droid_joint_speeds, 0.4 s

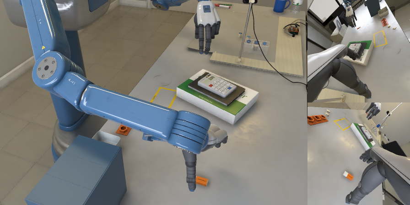R joints 53 45 -34 50 91 -91 -101, 807 -543 845, 15 0 -99, 0 100 0, 136, tips 21 -22 171, 30 155 173, 5 156 174, -17 157 169, -40 153 142. L joints 31 38 -30 116 66 -82 -17, 633 151 903, 0 0 -100, -44 90 0, 136, tips 21 16 175, 34 -148 177, 9 -149 178, -14 -57 93, -31 -56 84. Torso joints 379. Camera 883 -1107 1529, -29 73 -62, 93 36 -1

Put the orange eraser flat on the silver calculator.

[0.00, 0.00, 0.00, 0.00, 0.00, 0.00, 0.00, 0.00, 0.000, 0.000, 0.000, 0.000, 0.000, 0.000, 0.000, 0.000, 0.000, 0.000, 0.000, 0.000, 0.000, 0.000, 0.000, -0.05, 0.04, 0.04, 0.05, -0.03, 0.03, 0.07, 0.00, 0.000, 0.000, 0.000, 0.000, 0.000, 0.000, 0.000, 0.000, 0.000, 0.000, 0.000, 0.000, 0.000, 0.000, 0.000, 0.000]
